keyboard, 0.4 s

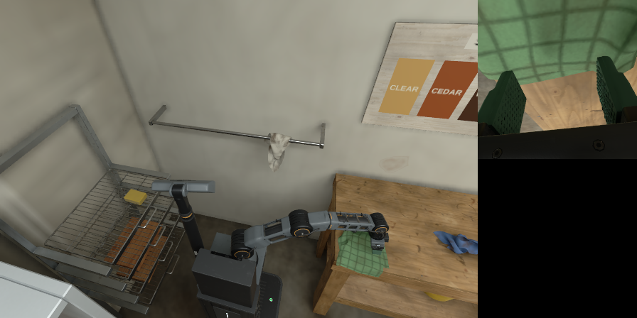R 604 1187 603, 25 97 -4, 27 -3 96, 68. Camera 2147, -4 69 72, 100 5 0

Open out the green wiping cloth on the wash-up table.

> d8 f40 w2 k1
